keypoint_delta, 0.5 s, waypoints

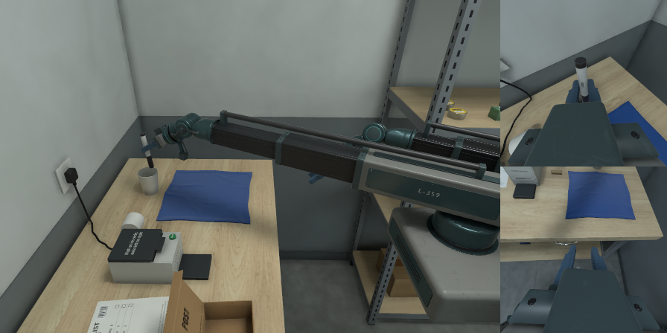R 206 608 918, -70 71 10, 13 0 99, 29. L -367 571 1048, -74 55 39, 47 1 88, 15. Camera 766, 0 53 85, 100 0 0

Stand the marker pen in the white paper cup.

R500500500 L476500516491498487505498513
